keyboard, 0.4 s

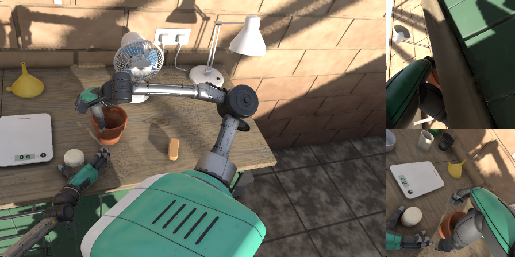R -146 751 677, 0 100 0, -75 0 67, 84, tips 15 -3 124, 24 96 126, 6 96 126, -10 40 66, -22 39 60. L -179 953 660, -44 20 88, -88 10 -46, 96, tips 10 20 119, 21 -102 125, 4 -142 112, -16 -136 106, -36 -119 90. Camera 974, 16 72 67, 98 -22 0

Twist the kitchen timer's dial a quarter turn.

L> d1 r1 s2 index 1 -6 -2
